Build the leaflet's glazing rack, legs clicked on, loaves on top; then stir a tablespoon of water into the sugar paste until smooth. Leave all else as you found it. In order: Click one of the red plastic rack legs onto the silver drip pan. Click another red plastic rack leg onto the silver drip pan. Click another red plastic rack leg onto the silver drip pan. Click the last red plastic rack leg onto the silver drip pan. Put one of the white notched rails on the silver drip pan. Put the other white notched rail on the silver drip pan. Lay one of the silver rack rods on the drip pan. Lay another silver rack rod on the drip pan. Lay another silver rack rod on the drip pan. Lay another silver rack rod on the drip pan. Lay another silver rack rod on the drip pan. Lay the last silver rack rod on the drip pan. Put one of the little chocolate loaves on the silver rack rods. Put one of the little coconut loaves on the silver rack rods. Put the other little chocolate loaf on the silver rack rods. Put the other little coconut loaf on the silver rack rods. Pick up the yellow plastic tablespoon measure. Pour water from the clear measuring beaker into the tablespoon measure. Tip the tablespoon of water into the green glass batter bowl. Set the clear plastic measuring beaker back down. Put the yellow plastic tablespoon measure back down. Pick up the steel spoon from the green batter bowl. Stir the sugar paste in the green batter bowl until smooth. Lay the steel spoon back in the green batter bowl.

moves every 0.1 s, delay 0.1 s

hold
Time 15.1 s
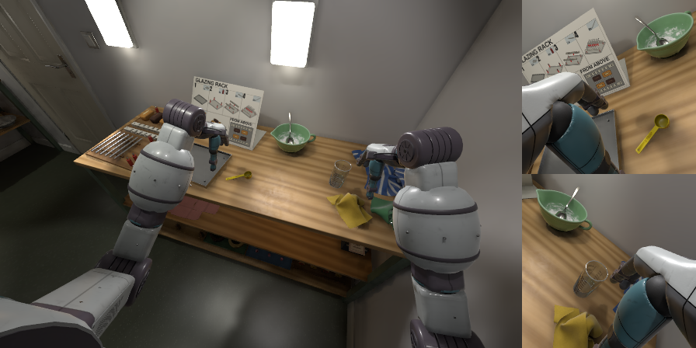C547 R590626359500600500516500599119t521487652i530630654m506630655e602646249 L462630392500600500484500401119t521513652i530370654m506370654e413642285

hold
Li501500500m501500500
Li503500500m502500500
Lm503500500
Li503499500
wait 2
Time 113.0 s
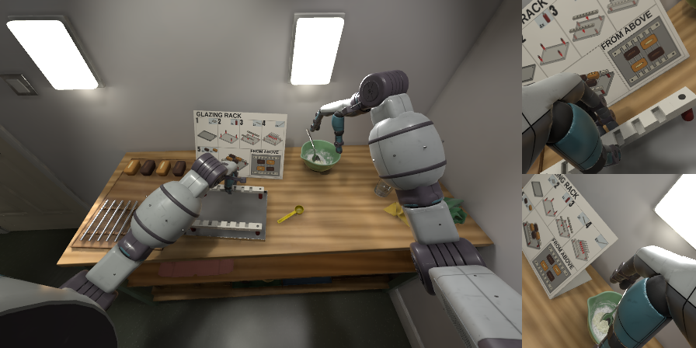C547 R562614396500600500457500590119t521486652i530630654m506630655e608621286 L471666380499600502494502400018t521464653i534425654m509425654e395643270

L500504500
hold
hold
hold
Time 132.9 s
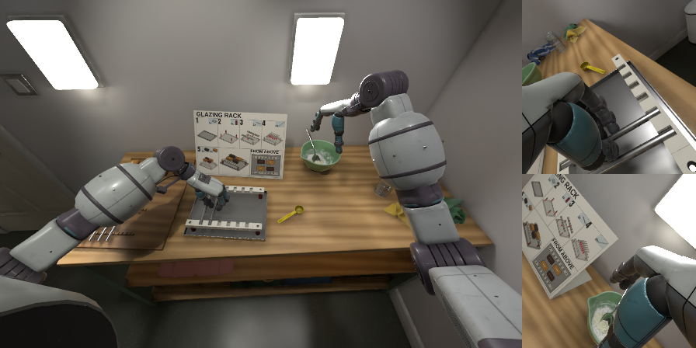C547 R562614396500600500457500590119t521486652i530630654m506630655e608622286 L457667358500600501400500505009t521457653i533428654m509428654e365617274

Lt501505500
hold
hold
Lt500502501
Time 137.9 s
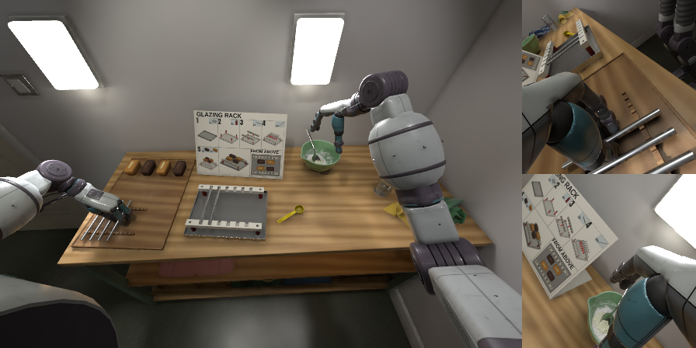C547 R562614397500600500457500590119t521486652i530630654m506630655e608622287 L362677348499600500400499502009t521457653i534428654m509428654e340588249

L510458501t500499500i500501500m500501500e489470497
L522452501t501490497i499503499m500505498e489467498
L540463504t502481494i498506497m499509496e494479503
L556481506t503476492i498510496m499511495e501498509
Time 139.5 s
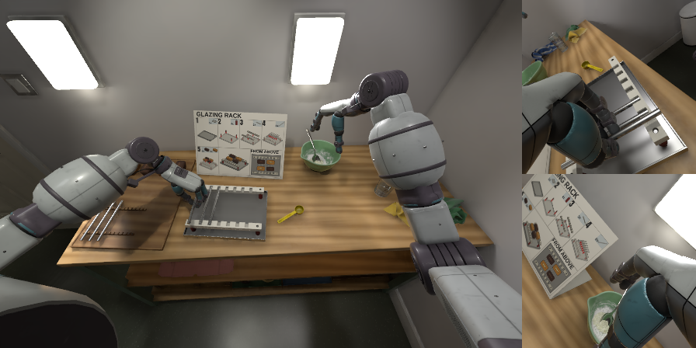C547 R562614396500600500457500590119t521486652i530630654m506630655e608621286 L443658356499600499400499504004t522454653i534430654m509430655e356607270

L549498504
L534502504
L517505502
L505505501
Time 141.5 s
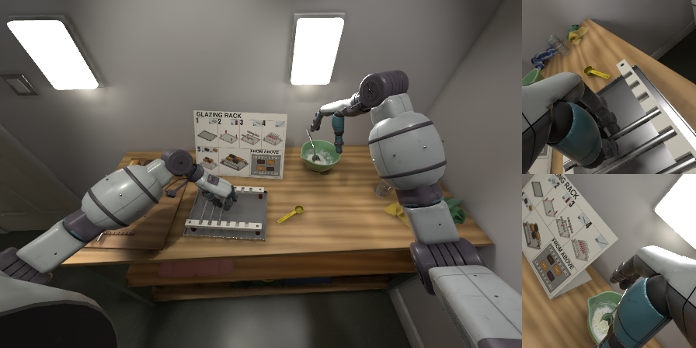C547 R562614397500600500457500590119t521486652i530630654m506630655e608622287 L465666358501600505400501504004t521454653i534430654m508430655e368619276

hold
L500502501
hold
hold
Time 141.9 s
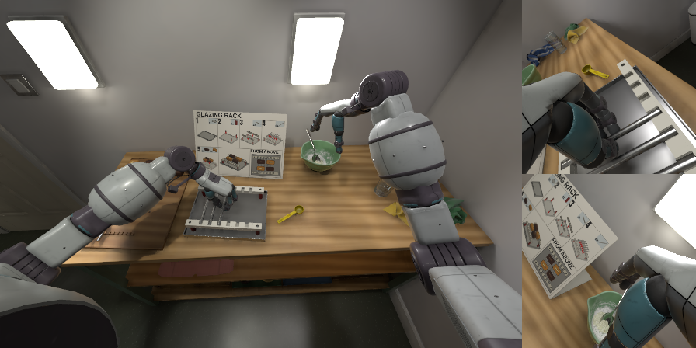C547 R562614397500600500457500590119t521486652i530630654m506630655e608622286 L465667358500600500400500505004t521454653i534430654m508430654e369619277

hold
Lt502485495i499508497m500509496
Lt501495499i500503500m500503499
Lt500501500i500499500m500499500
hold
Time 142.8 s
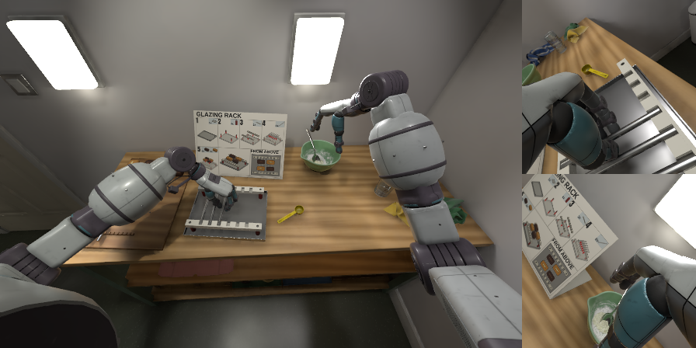C547 R562614396500600500457500590119t521486652i530630654m506630655e608621286 L465667358500600500400500504008t521457653i534428654m508428655e369619277

Li500495500m500495500
Lt500503500
hold
Lt500502501
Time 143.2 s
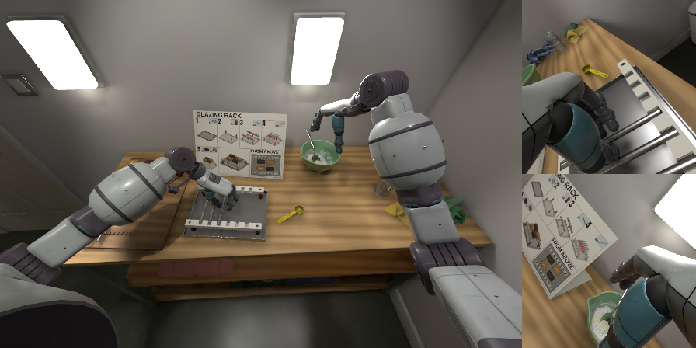C547 R562614396500600500457500590119t521486652i530630654m506630655e608621286 L465667358500600500400500504017t521460653i534423654m508422655e369619277

hold
Lt500503501
hold
hold
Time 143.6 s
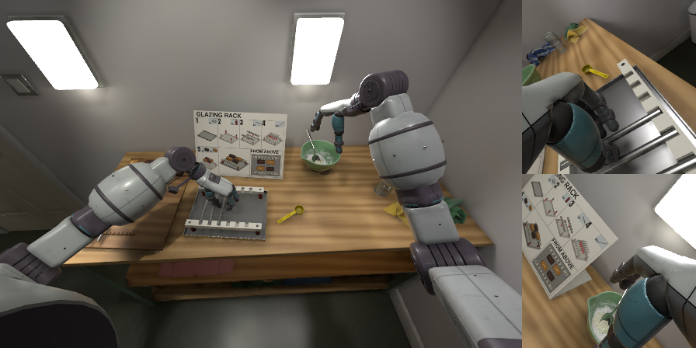C547 R562614396500600500457500590119t521486652i530630654m506630655e608621286 L465667358500600500400500504017t521460653i534423654m508422655e369619277

L499499500
L498487500t501504500
L494475500
L476474499
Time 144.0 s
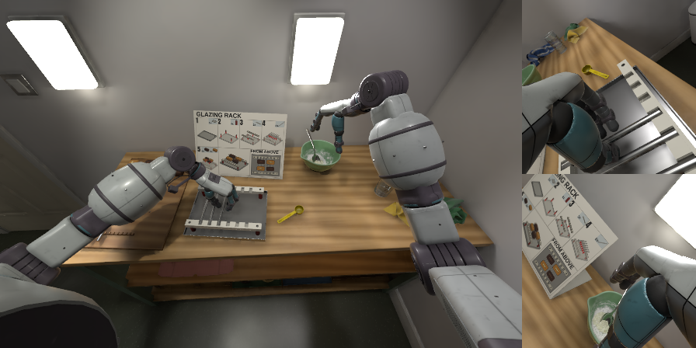C547 R562614396500600500457500590119t521486652i530630654m506630655e608621286 L465664358500600500400500504020t522463653i534423654m508422655e368617278

L457483496499499500500t500499500m501500500
L444492495
L440497494t499498500
L439500494
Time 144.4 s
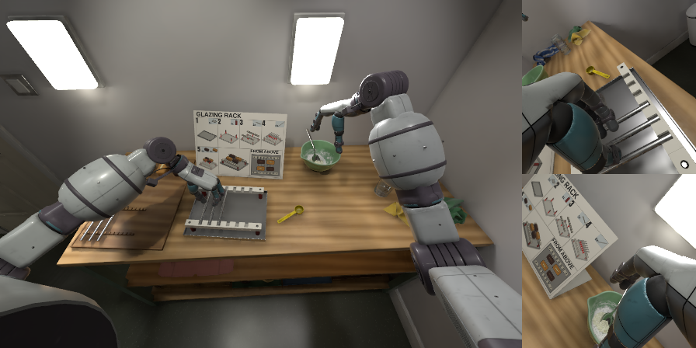C547 R562614396500600500457500590119t521486652i530630654m506630655e608622286 L447657357500600500400500503020t522463653i534423654m509422655e356607270

L440501493
L441501494
L441501494
L441500495
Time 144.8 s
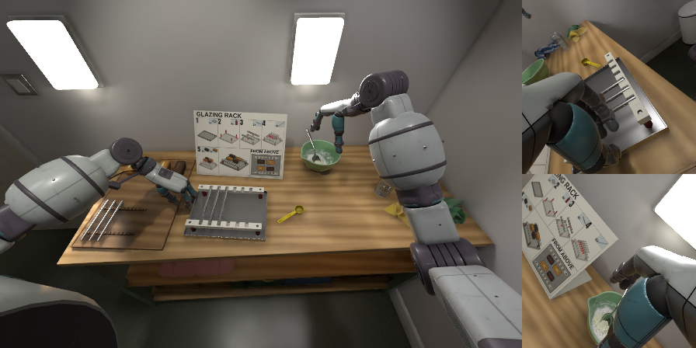C547 R562614396500600500457500590119t521486652i530630654m506630655e608622286 L425657354501600500400501504019t521462653i534423654m509422655e347597261

L441501494
L441501495500499501500
L440501495
L439499495
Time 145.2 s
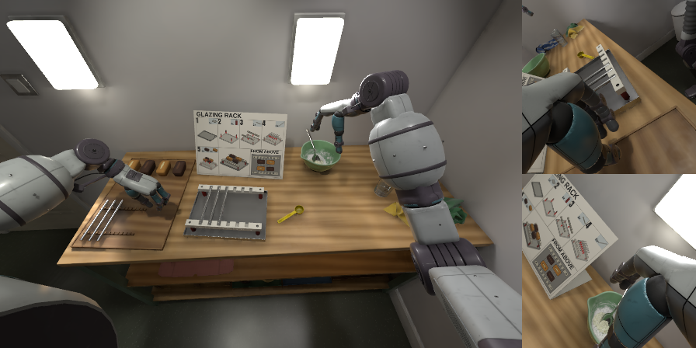C547 R562614396500600500457500590119t521486652i530630654m506630655e608622286 L400658352501600500400501503019t521462653i534423654m509422655e339584253

L439499494
L438500495
L437502495
L439507495e498495497
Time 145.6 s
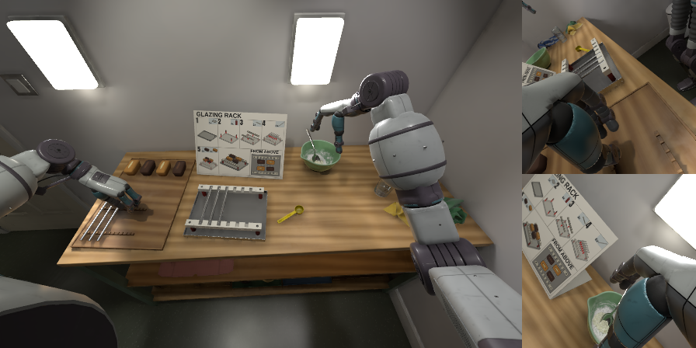C547 R562614396500600500457500590119t521486652i530630654m506630655e608622286 L371657349501600501400501503019t521462653i534423654m509422655e335575248

L445513496499499501500e500499501
L465520497
L486523499
L499521499
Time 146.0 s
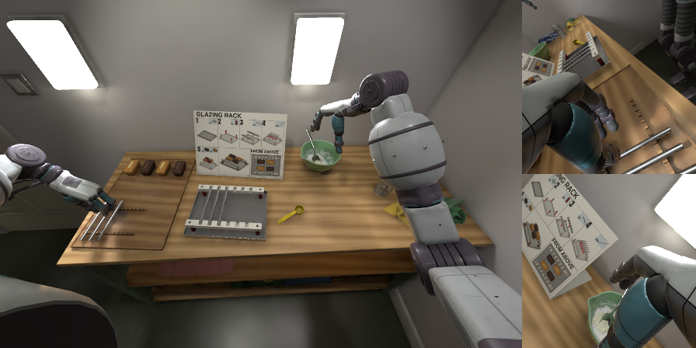C547 R562613396500600500457500590119t521486652i530630654m506630655e608621286 L353662348501600500400501502019t521462653i534423654m509422655e336575248

L501512501
hold
hold
hold
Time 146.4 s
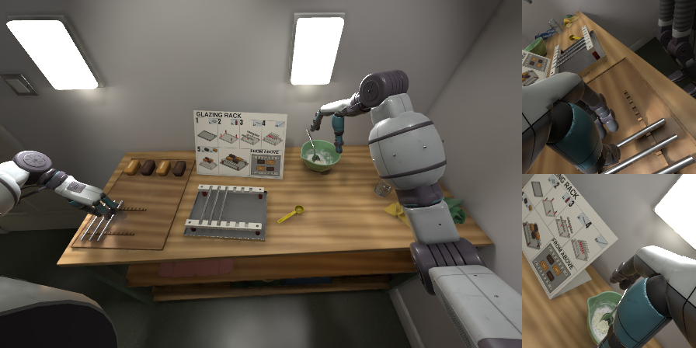C547 R562614396500600500457500590119t521486652i530630654m506630655e608621286 L352667348500600500400500502019t521462653i534423654m509422655e337580249

L502509500
L503517500
L502521500
L500518502
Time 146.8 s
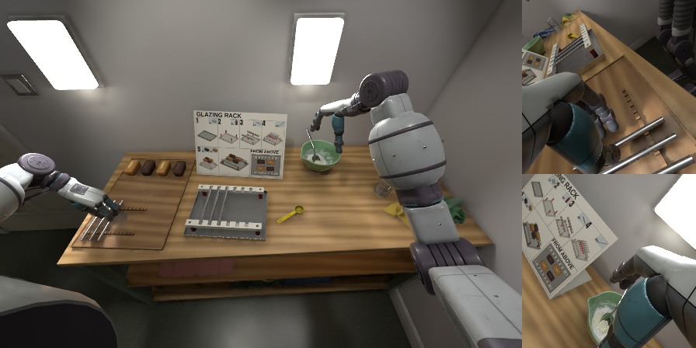C547 R562614396500600500457500590119t521486652i530630654m506630655e608622286 L353672348500600500400500502019t521462653i534423654m509422655e338584249

L500514501
L500509500
L499506499t500503501
hold
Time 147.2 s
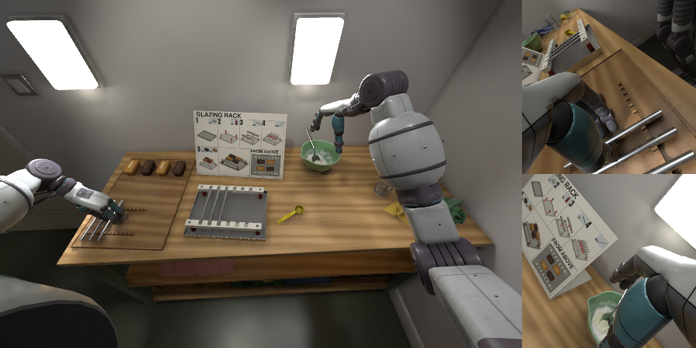C547 R562614397500600500457500590119t521486652i530630654m506630655e608621286 L353677348500600500400500502016t521459652i534423654m509422655e339587250

Lt500505501
Lt501506501
Lt500502501i500501500m500502500
Lt500498501i500505500m500506500
hold
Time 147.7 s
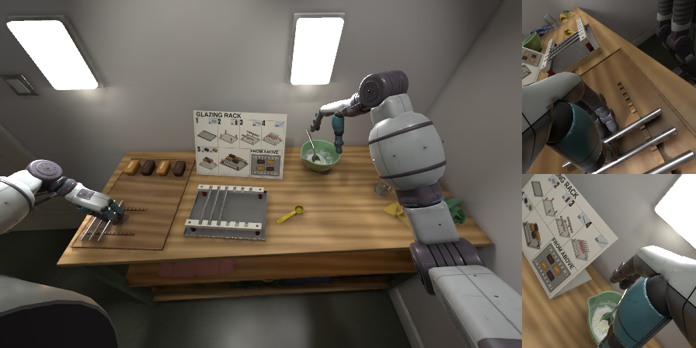C547 R562614397500600500457500590119t521486652i530630654m506630655e608622286 L353677348500600500400500502014t521458653i534423654m509423655e339587250

Lt500497500i500505500m500506500
Lt500496500i500505500m500506500
Lt500501500i500505500m500501499
L499500500t501497499i499502499m499503499
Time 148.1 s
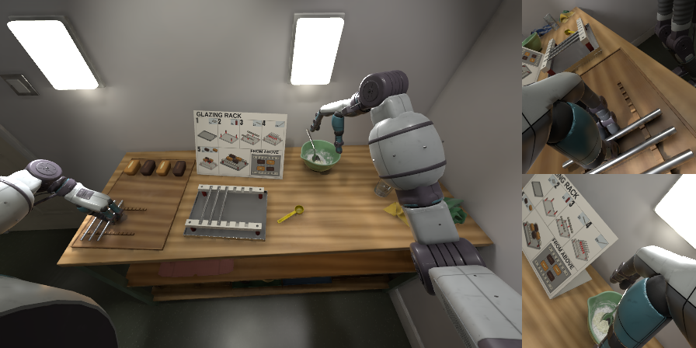C547 R562614397500600500457500590119t521486652i530630654m506630655e608622286 L353677348500600500400500502007t521456654i534429655m510429655e339587250

L499488500t502488496i498504498m499506497
L501473500t502479493i498508497m499510496e491476497
L511457501t502478492i498510496m499510495
L524451501i498511496m499511495
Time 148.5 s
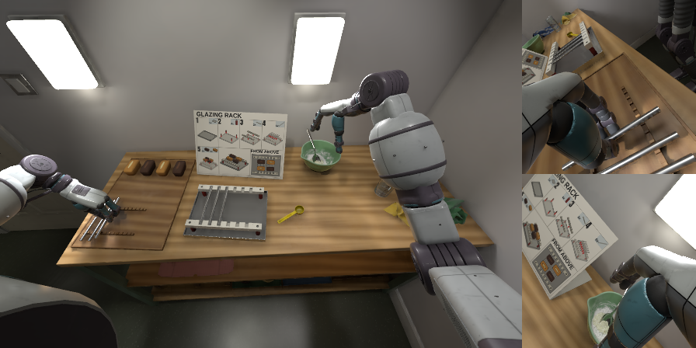C547 R562613396500600500457500590119t521486652i530630654m506630655e609621286 L355667348500600500400500502004t521454653i534429655m509430655e337579248

L542465503
L557484505e499494502
L565499505
L566501506500501499500
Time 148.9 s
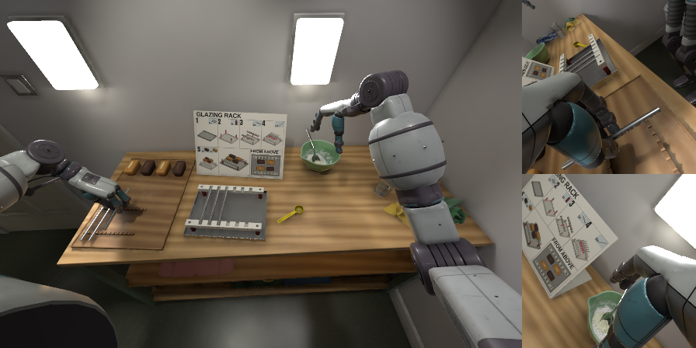C547 R562614396500600500457500590119t521486652i530630654m506630655e608622286 L376658350499600500400499502004t521454653i533430654m509430655e335574249

L566501505
L566500503
L566498503
L566498504501501499500
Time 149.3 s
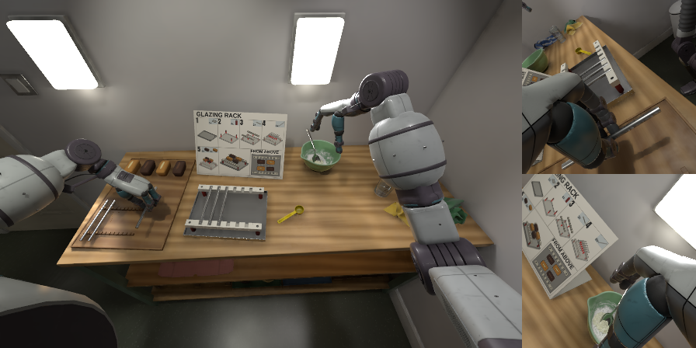C547 R562614396500600500457500590119t521486652i530630654m506630655e608621286 L403658351499600499400499503004t521454653i533430654m509430655e340585254

L567499505
L568500506
L568501506500501499500
L567501506
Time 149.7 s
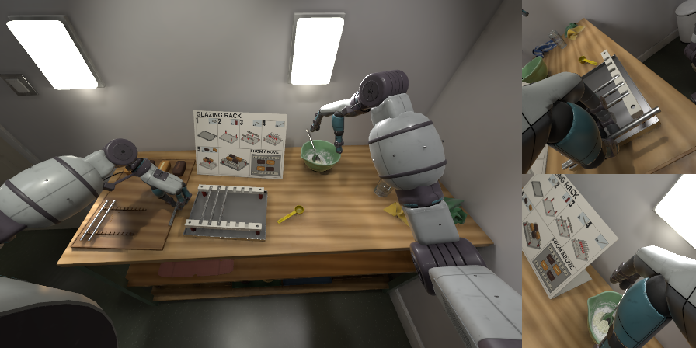C547 R562614396500600500457500590119t521486652i530630654m506630655e608621286 L427658354499600500400499504004t521454653i533430654m509430655e346596261

L566500506
L564497508
L563497508
L559499507500501499500
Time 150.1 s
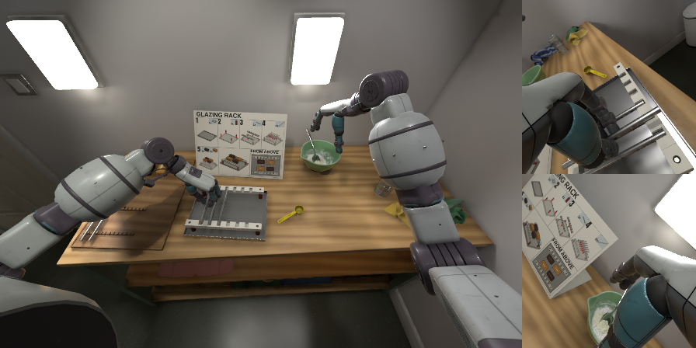C547 R562614396500600500457500590119t521486652i530630654m506630655e608621286 L455657357499600500400499505004t521454653i533430654m509430655e359610273

L548501504
L533502502
L518503500
L506505499
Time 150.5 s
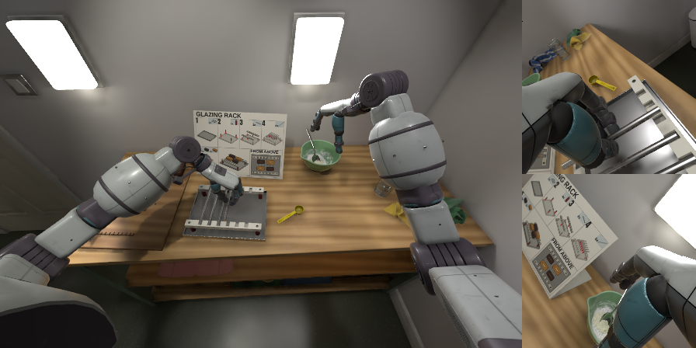C547 R562614396500600500457500590119t521486652i530630654m506630655e608621286 L473658358500600499400500506004t521454653i533430654m509430655e372618282

hold
hold
L500500500
hold
L501501500501500500500
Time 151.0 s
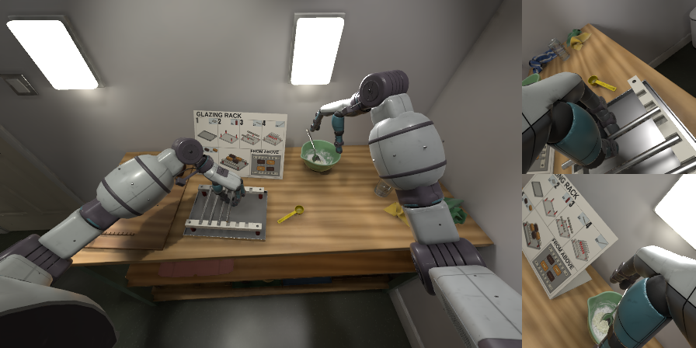C547 R562614396500600500457500590119t521486652i530630654m506630655e608621286 L473659358500600500400500505004t521454653i533430654m509430655e373620282

L501504500503501500500
L501507500506502500500t501480493
L500509501507502499500
L499508502507501499500
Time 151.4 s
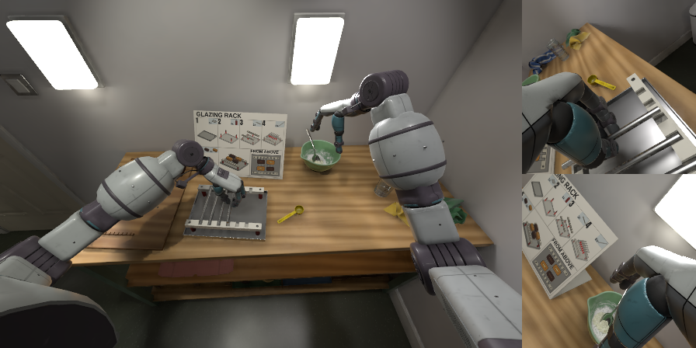C547 R562614396500600500457500590119t521486652i530630654m506630655e608622286 L474661358500600504400500507004t521454653i533430654m509430655e373620281

L499509502
L500509500
L501506497
L500503494
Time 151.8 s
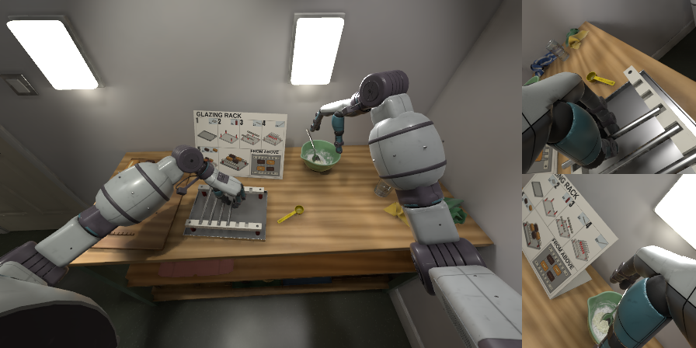C547 R562614396500600500457500590119t521486652i530630654m506630655e608622286 L474664359501600510400500508004t521454653i533430654m509430655e372621279

L499503495498500501500
L500504498495500501500
L501505501493500500500
L501504503493500500500
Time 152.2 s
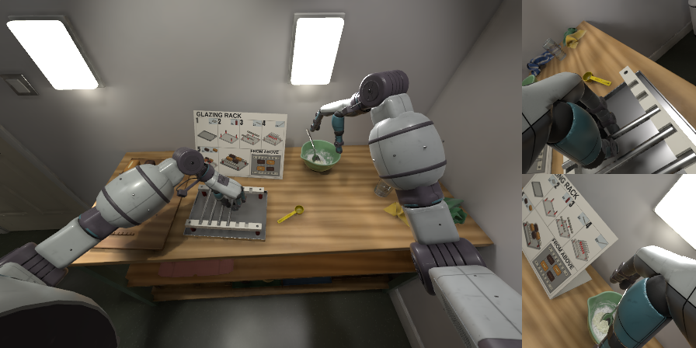C547 R562613396500600500457500590119t521486652i530630654m506630655e608621287 L474666358500600507400500508004t521454653i533430654m509430655e372621279

hold
L500501501
L500500499
hold
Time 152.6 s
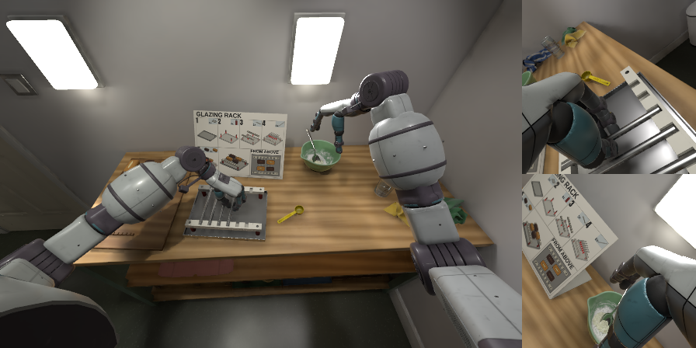C547 R562614396500600500457500590119t521486652i530630654m506630655e608621286 L474667358500600501400500508004t521454653i533430654m509430655e374622281

Lt500484495i499507498m499508497
Lt500495498i500502499m500503499
Lt500501500i500499500m500500499
Lm500499500
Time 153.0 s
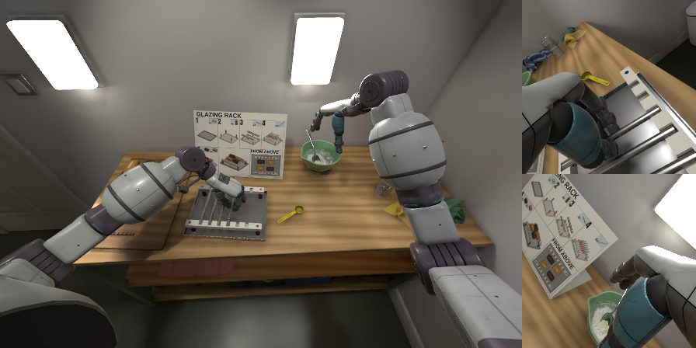C547 R562614396500600500457500590119t521486652i530630654m506630655e608621286 L474667358500600501400500508005t521455653i533429654m509430655e374622281

Li500499500
Lt500500499i500499500m500499500
Lt500502500i500497500m500497500
Lt500506500i500495500m500493499
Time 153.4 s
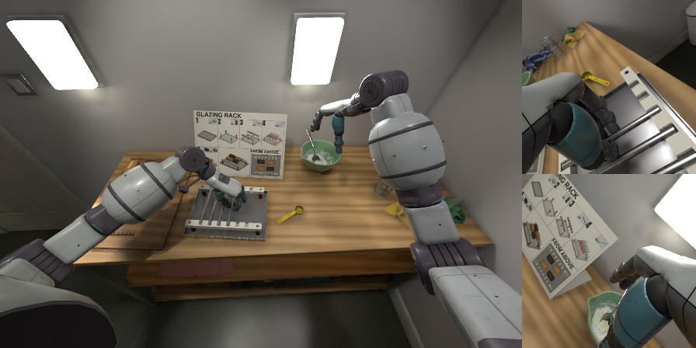C547 R562614396500600500457500590119t521486652i530630654m506630655e608621286 L474667358500600501400500508008t521457653i533428655m509428655e374622281

hold
Lt501503500m500497500
hold
Lt501502501
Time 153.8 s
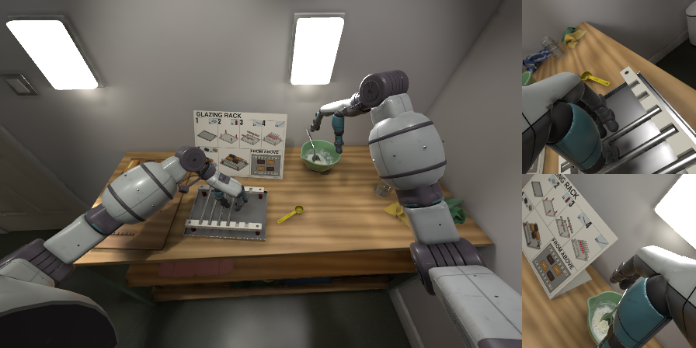C547 R562614396500600500457500590119t521486652i530630654m506630655e608621286 L474667358500600501400500508018t521461653i533423655m509422654e374622281

hold
L500501500499500500500
hold
hold
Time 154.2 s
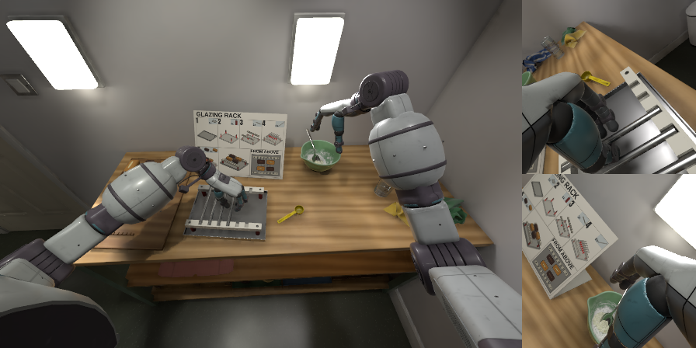C547 R562614396500600500457500590119t521486652i530630654m506630655e608621286 L474667358500600500400500508018t521461653i533423655m509422655e374622281

L499498500t500502501
L499487500
L495474500t500503500
L477466499t500501500
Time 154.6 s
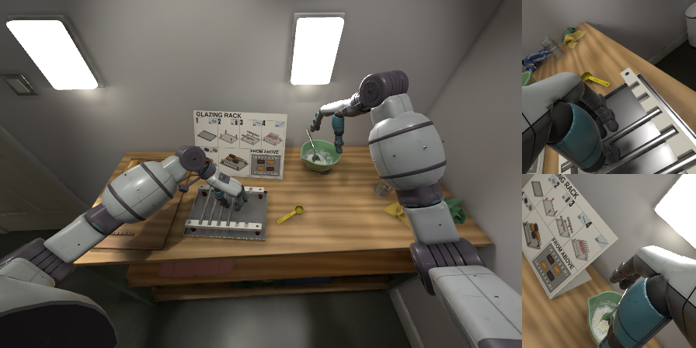C547 R562614396500600500457500590119t521486652i530630654m506630655e608621286 L474664358500600500400500508020t521463654i533423655m509422655e373620282

L457467498t500499499
L443474497500499500500
L439481497
L438486496
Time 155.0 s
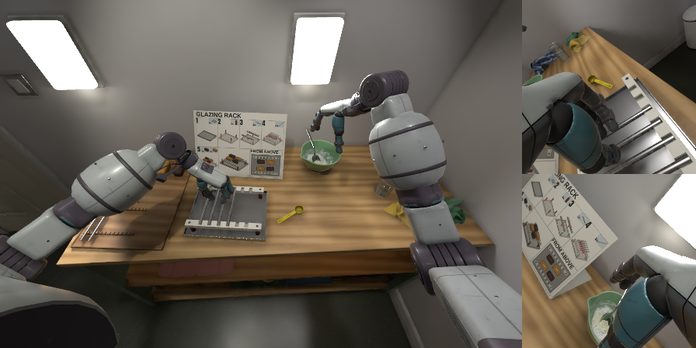C547 R562614396500600500457500590119t521486652i530630654m506630655e608622286 L456651357500600501400500507019t521462653i533423655m509422655e359608275

L437489495499499500500
L436492494
L436494493
L436496493
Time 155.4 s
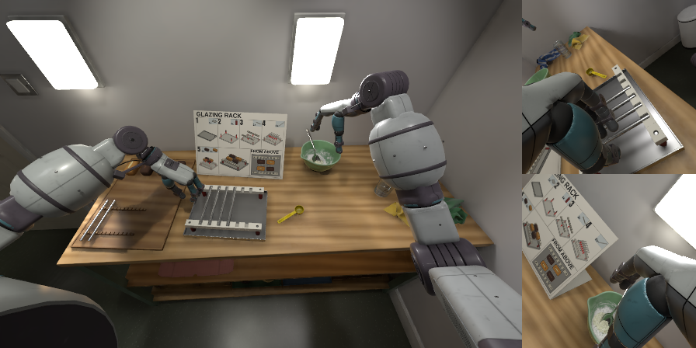C547 R562614396500600500457500590119t521486652i530630654m506630655e608622286 L429647354501600501400501506019t521462653i533423655m509422655e345592263

L436498494499499501500
L436501496
L436503497500499500500
L436506497500499500500
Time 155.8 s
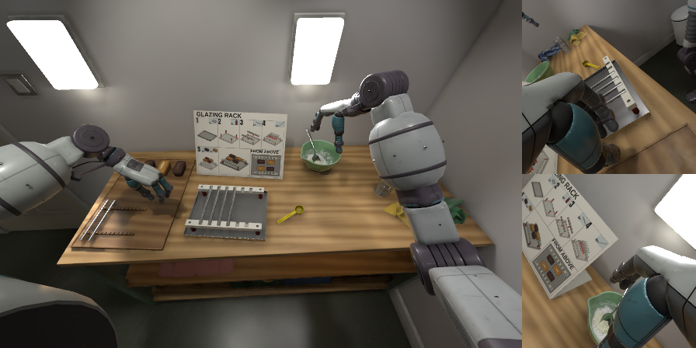C547 R562614396500600500457500590119t521486652i530630654m506630655e608622286 L406646352500600500400500505019t521462653i533423655m509422655e338580256

L436509497
L436511497499499501500e495486492
L437512497e497492494
L437514497e499499495
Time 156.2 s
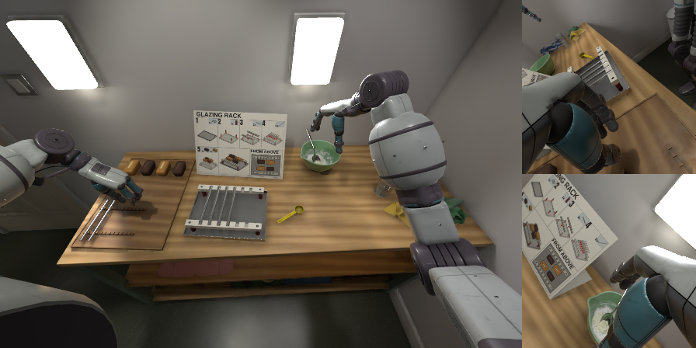C547 R562614396500600500457500590119t521486652i530630654m506630655e608622286 L376650351501600500400501503019t521462653i533423655m509422655e334570249

L436518496500499502500e501507497
L441526495e503512501
L450531497e505516507
L469532498499500501500
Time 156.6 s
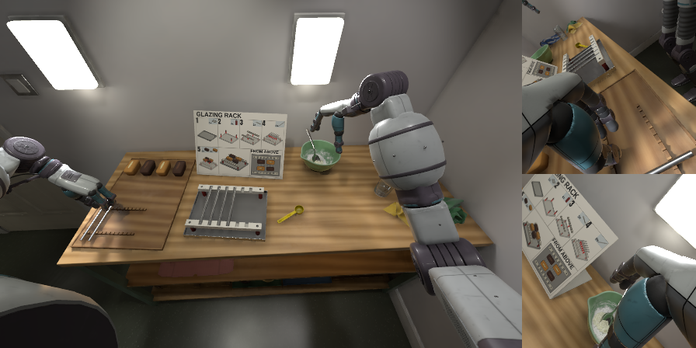C547 R562613397500600500457500590119t521486652i530630654m506630655e608621287 L351658349501600501400501502019t521462653i533423655m509422655e336575250

L487529499
L499519499
L502510499
hold
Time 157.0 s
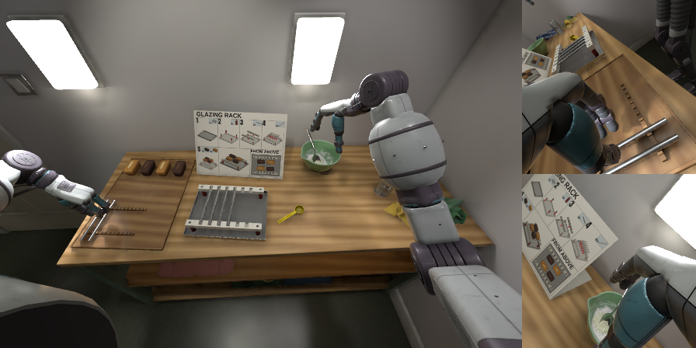C547 R562614396500600500457500590119t521486652i530630654m506630655e608621286 L345668348501600500400501502019t521462653i533423655m509422655e338581250

hold
L500501500
hold
hold
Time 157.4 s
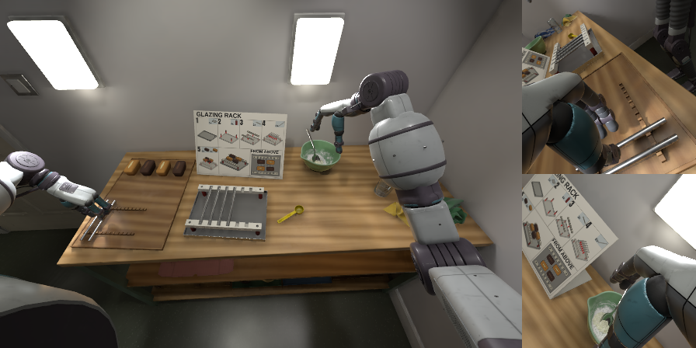C547 R562614396500600500457500590119t521486652i530630654m506630655e608621286 L345669348500600500400500502019t521462653i533423655m509422655e338581251

hold
L501507500500499500500
L501515500
L501520500500499500500
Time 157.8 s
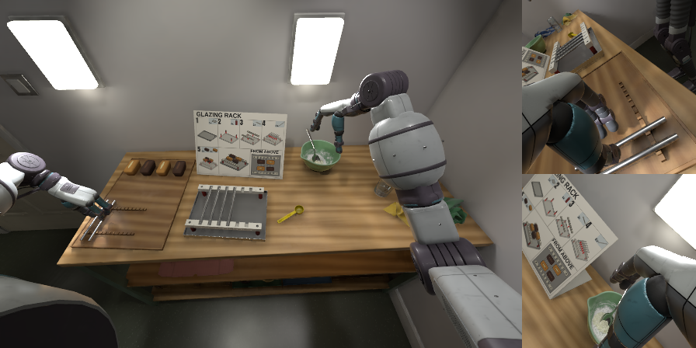C547 R562614397500600500457500590119t521486652i530630654m506630655e608621287 L345671348500600500400500502019t521462653i533423655m509422655e338582251

L501518501
L500514500
L500509499t500502501
L500505500
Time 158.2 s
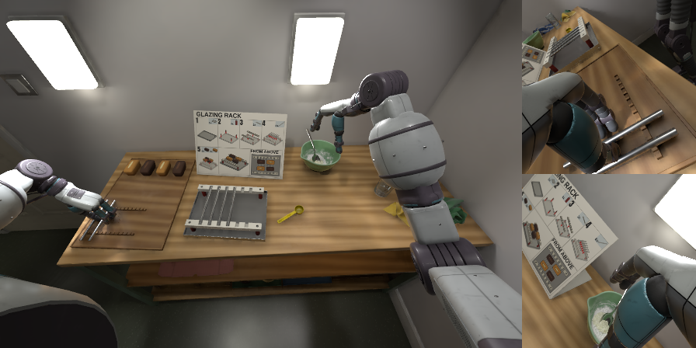C547 R562614397500600500457500590119t521486652i530630654m506630655e608621286 L346677348500600500400500501015t521458652i533423655m509422655e340587251

Lt500504501
Lt500505501
hold
Lt500502501i500501500m500502500
Lt500498501i500504500m500505500
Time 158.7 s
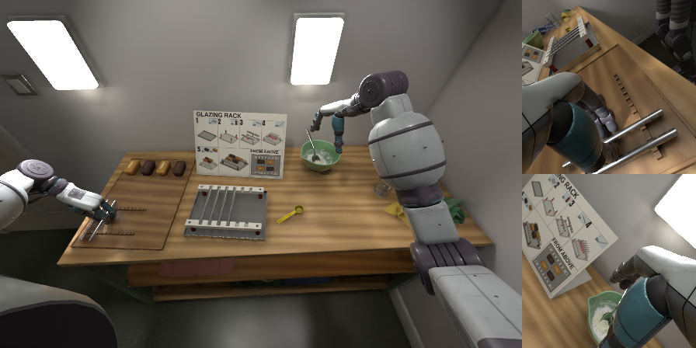C547 R562614397500600500457500590119t521486652i530630654m506630655e608622286 L346677349500600500400500501016t521459653i533423654m509423654e340588252

hold
Lt500497500i500505500m500505500
L499502500t500496500i500505500m500505500
L500490500t500498500i500505500m500501500
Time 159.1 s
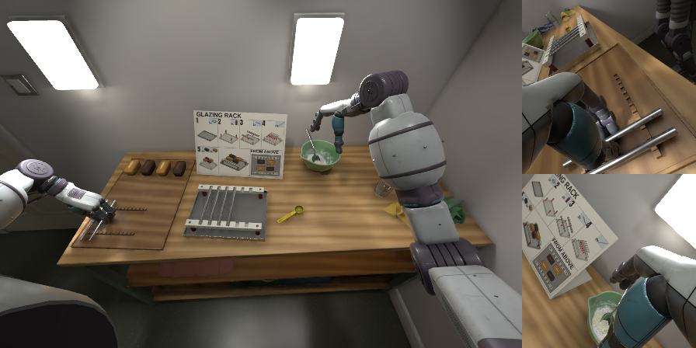C547 R562614397500600500457500590119t521486652i530630654m506630655e608622286 L345677349500600500400500501008t522456653i534428655m509429655e340587252

L501475500t500499500i500501500m500501500
L507457501t501491497i499503499m499504498e488467494
L515451501t502483494i499506497m499509496e487460495
L532456501t502478492i498510496m499511495e490468495
